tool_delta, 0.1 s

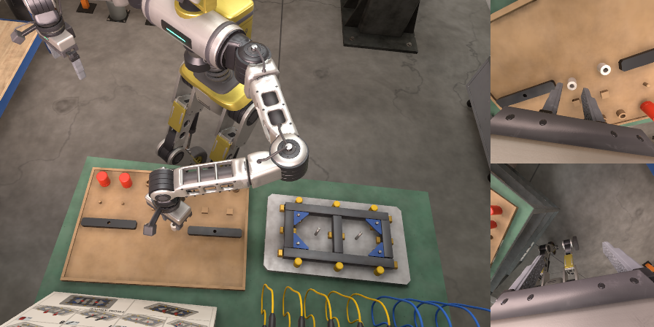R -461 806 804, 0 100 0, -75 0 66, 110. L -143 969 398, 0 100 0, -82 0 57, 37. Base. Camera 1032, 5 85 52, 100 -6 0

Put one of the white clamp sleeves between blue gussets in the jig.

R500500500 L500499523500500500500 B500500500
